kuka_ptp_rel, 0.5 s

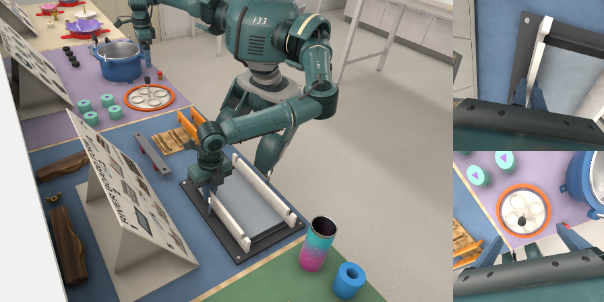R joints 90 84 -78 131 -82 99 -106, 317 -328 171, 0 0 -100, -44 -90 0, 110. L joints 86 39 -97 69 -90 80 -75, 568 276 43, 0 0 -100, -97 26 0, 10. Torso joints 353. Base. Camera 1016 705 733, -58 -49 -65, -67 74 5

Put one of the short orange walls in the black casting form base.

R: PTP_REL {A1 0.00, A2 0.08, A3 0.00, A4 0.05, A5 0.00, A6 -0.03, A7 -0.03}
L: PTP_REL {A1 1.51, A2 0.37, A3 0.47, A4 0.88, A5 0.50, A6 1.69, A7 0.40}
L: GRIP(21.6)
